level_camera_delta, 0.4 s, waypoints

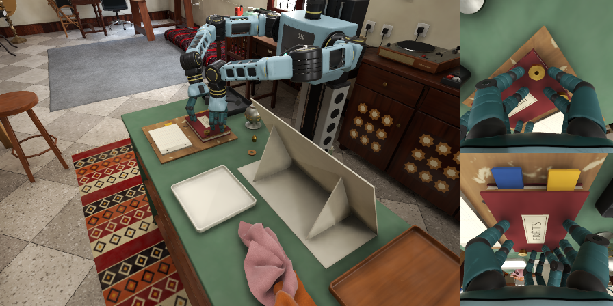R -110 564 971, 20 92 -35, 87 0 50, 80, tips 19 -48 131, 19 48 131, -19 48 131, -19 -48 131. L -45 570 899, 0 100 0, -18 0 -98, 34, tips 19 25 131, 19 -26 131, -19 -20 130, -19 20 130. Base. Camera 621, 0 62 78, 100 0 0

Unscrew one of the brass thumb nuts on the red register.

R500507500500500500502t501499500i500502501m500500500r500500500 L513499515500632501499t500500500i500501500m500496501r500504501 B500500500
